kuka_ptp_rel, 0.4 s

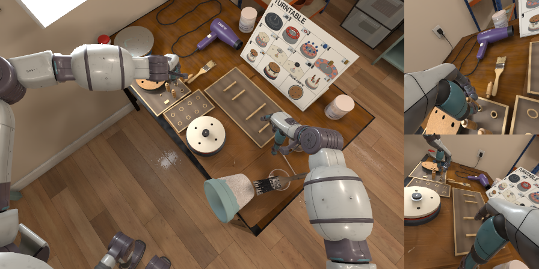R joints 132 52 -99 83 113 -52 -16, 865 -250 867, -12 13 -98, 74 68 0, 85, tips 21 -14 152, 21 130 153, 9 54 93. L joints 144 36 -122 88 66 -62 87, 924 234 824, 0 0 -100, -90 -44 0, 7, tips 22 -45 153, 34 -70 154, 9 -73 155. Torso joints 279. Base. Camera 481 -184 1695, 29 18 -94, 51 -86 -1

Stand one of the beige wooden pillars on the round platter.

R: PTP_REL {A1 -0.50, A2 -0.04, A3 -0.12, A4 -0.07, A5 -0.01, A6 0.35, A7 -0.19}
L: PTP_REL {A1 1.83, A2 0.22, A3 0.85, A4 0.38, A5 1.92, A6 -1.68, A7 -1.60}
L: GRIP(0.0)
L: SET_thumb({thumb_x -0.1, thumb_y -1.3, thumb_z -0.3})
L: SET_index({index_x -0.1, index_y 1.0, index_z -0.4})
L: SET_middle({middle_x 0.5, middle_y 1.3, middle_z -0.6})
SET_torso({t1 4.9})
